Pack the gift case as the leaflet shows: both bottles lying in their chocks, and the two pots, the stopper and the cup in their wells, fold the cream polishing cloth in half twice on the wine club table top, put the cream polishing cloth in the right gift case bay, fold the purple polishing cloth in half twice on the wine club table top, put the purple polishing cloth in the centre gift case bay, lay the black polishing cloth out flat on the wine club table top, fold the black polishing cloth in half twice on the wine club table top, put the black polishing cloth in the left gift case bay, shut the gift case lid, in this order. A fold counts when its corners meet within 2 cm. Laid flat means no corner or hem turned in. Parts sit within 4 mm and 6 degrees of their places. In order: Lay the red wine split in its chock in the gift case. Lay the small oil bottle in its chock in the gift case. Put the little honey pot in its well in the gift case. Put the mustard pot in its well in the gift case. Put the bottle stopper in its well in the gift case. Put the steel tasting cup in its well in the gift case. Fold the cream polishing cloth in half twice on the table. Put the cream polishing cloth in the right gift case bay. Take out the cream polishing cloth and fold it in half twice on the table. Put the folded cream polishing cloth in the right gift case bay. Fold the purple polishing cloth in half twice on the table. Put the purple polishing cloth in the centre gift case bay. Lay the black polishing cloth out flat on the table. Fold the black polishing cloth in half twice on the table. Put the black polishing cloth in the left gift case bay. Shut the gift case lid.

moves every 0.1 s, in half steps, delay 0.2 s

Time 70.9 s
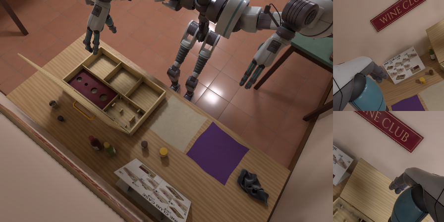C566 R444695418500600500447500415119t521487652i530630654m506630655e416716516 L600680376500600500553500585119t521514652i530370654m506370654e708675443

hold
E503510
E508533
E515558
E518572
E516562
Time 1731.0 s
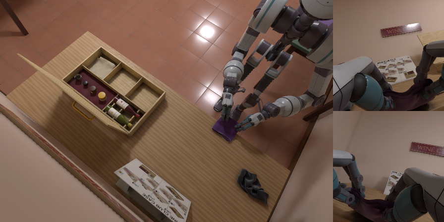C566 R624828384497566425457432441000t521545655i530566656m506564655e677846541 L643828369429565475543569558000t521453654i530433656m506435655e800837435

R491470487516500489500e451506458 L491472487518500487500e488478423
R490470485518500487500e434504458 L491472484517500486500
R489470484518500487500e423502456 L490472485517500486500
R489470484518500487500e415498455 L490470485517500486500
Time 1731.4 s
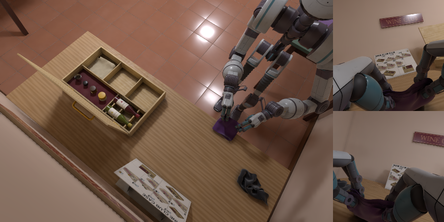C566 R622823381503574433452443434000t521545655i530566656m506564655e671848532 L642823367434574483548558566000t521453654i530433656m506435655e798832420

R489470484518500487500e407494455 L488472486518500487500
R487468485518500487500e402488454 L487470485518502487500
R487468485518500487500e399482453 L486472483517502486500
R487468485518500487500e400478455 L489468484517500486500
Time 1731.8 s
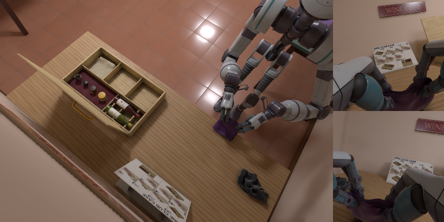C566 R620817378510581443447456428000t521545655i530566656m506564655e654847523 L640817364441581493553545572000t521453654i530433656m506435655e793828406

R490470485516500489500e407474455 L490468485516500489500
R489468488516500489500e431478450 L490466485515500490500
R492466489514498488500e453480443 L491464484514500488500
R491466487514498488500 L492464486514500488500
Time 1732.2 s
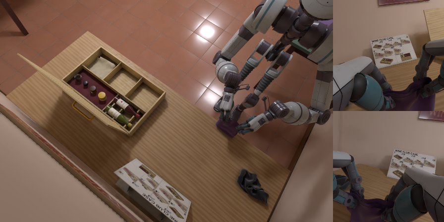C566 R618811376517587453443469424000t521544655i530566656m506564655e635843514 L637811361449586503557531576000t521453654i530433656m506435655e785823394

R491468487515500490500 L490466485515500490500
R491464487515500490500 L491464487515500490500
R491464487513500491500e449468448 L492464489514500488500
R490466490511500492500e432462462 L493466490510500490500
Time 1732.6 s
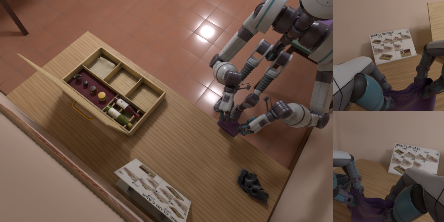C566 R616804374524589462442482421000t521544655i530565656m506564655e627839502 L636804359455589511558519579000t521453654i530433656m506435655e777819385

R490466492510500493500e444464466 L491468491510500493500
R493466493508500494500e468472461 L494466495508500494500
R494464492507500495500 L497462492507500495500
R498468494507500495500 L497466492507500495500
